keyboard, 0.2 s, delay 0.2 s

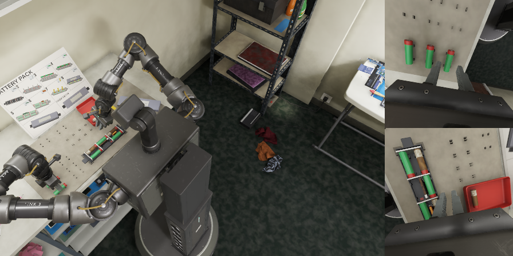R -480 1230 811, -38 92 -3, -70 -26 66, 14. L -626 1247 499, 0 100 0, 78 0 -63, 38. Base. Camera 2172, 0 84 54, 100 0 0

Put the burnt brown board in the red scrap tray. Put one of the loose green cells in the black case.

R> d9 f8 s21 i6 e1 l1
